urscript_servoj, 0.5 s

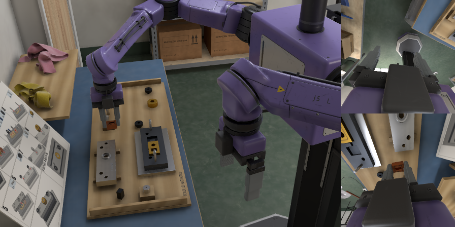R joints 106 46 64 90 -52 -91 -13, 557 -253 92, 1 0 -100, 98 -18 1, 32. L joints 154 66 46 120 -24 -116 84, 401 286 269, 0 0 -100, 0 -100 0, 94. Torso joints 732. Base. Camera 707 806 837, -26 -78 -57, -94 35 -5
servoj([1.8459, 0.8107, 1.1247, 1.5655, -0.9152, -1.5806, -0.2355]) # right
rq_move(169) # right
servoj([2.6878, 1.1599, 0.8061, 2.0928, -0.4243, -2.0174, 1.4589]) # left
rq_move(0) # left
set_torso([0.732])
set_base([0.000, 0.000, 0.0000])

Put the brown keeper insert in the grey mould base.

servoj([1.9576, 0.8534, 1.0754, 1.9552, -0.9513, -1.5413, 0.1107]) # right
rq_move(255) # right
servoj([2.6905, 1.1579, 0.8069, 2.0905, -0.4200, -2.0199, 1.4599]) # left
set_torso([0.730])
